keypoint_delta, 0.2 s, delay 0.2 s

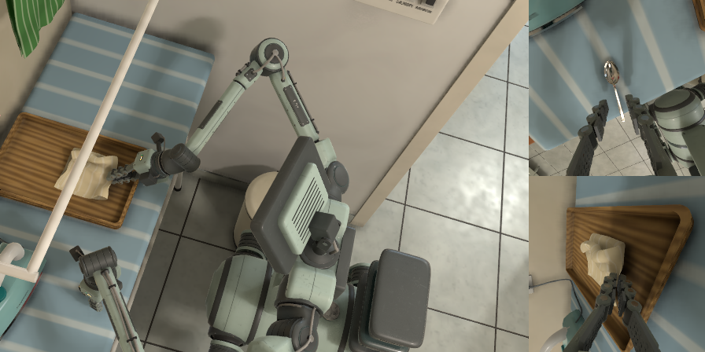R -131 1507 776, -72 69 8, 68 72 -16, 4. L -120 1496 446, 0 100 0, 51 0 86, 35. Camera 2393, 16 87 47, 98 -18 0

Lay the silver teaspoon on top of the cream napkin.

R500500500488486503513513497 L501526501499501500500501499
